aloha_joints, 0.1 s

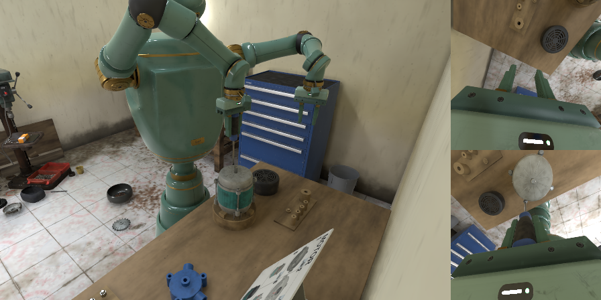R joints 134 -4 -120 109 143 -61 104, 317 44 311, 0 0 -100, 4 -100 0, 29. L joints 128 68 -125 118 129 -98 16, 391 337 312, 0 0 -100, -86 -50 0, 40. Torso joints 412. Base. Camera 971 -456 676, -72 52 -47, 58 82 1
[2.236, 1.178, -2.186, 2.059, 2.256, -1.710, 0.280, 0.36, 2.338, -0.069, -2.091, 1.907, 2.489, -1.073, 1.816, 0.26, 0.412, 0.000, 0.000, 0.000]

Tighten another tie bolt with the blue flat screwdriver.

[2.232, 1.177, -2.186, 2.057, 2.254, -1.706, 0.277, 0.36, 2.358, -0.094, -2.121, 1.902, 2.509, -1.031, 2.302, 0.17, 0.413, 0.000, 0.000, 0.000]
